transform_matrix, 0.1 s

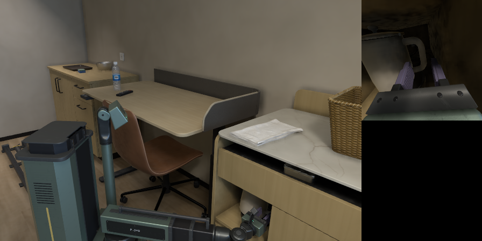R 711 60 104, 71 68 17, 69 -72 0, 42. Base. Camera 418 -1002 915, -8 94 -33, 100 9 0
matrix: -0.126 0.694 0.709 0.711 -0.119 -0.720 0.684 0.060 0.985 0.002 0.173 0.104; gripper: 0.042
base: 0.000 0.000 0.000

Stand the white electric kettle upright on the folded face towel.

matrix: -0.134 0.642 0.755 0.721 -0.110 -0.767 0.633 0.073 0.985 0.002 0.174 0.104
